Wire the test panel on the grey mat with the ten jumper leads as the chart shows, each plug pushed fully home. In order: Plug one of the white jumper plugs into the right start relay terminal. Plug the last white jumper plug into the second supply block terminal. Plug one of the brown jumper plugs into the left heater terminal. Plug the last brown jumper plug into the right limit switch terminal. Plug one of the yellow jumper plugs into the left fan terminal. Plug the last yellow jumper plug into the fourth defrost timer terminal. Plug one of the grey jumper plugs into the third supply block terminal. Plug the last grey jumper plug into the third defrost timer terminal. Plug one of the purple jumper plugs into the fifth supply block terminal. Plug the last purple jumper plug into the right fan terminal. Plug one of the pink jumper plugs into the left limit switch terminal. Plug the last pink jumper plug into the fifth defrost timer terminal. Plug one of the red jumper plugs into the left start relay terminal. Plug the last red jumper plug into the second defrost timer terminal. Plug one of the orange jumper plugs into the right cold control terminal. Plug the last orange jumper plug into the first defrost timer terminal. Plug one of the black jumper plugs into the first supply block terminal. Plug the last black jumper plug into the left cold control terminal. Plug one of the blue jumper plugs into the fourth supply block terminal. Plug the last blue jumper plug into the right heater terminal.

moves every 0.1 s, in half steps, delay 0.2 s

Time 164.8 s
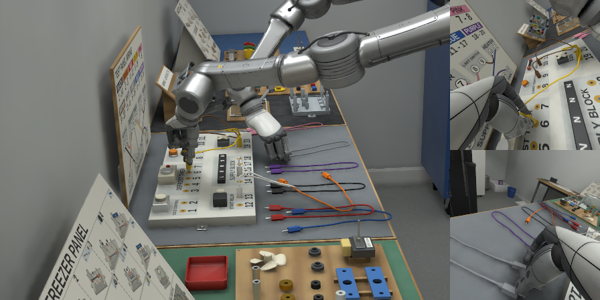C520 R529678727523597512542501409006t517535622i518567624m507547580r489543572e557578784 L467664700501600506549505413000t517460634i517439636m507451568r489454560e557591648

Rt500503500i500496500 L507504498t504464482
Rt501504500i501495500 L507508498t504464482
Rt501504500i501495500 L509514499t504464482
Rt501505500i501494500 L509514499t504464482
R504502501t500501500i500499499 L510516497t504464483
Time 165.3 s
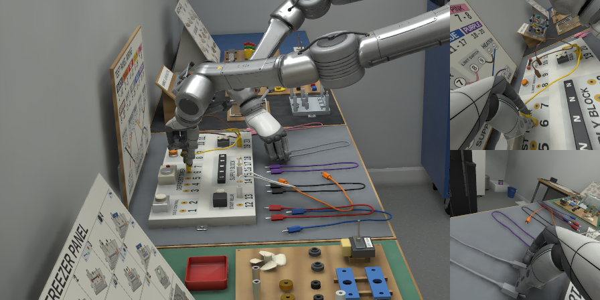C520 R529678727523597512542501409002t517537622i519563624m507547580r489543572e557578784 L466665700501600506549505413000t517460634i517439636m507451568r489454560e557591649

Rt500504498i500495497m500500499r500500499 L509518499t504464483
Rm500500497r500500497 L509518499t504464483
Rt501506499i501494498 Lt504464482
Rt500505499m500500497r500500498 Lt505464482
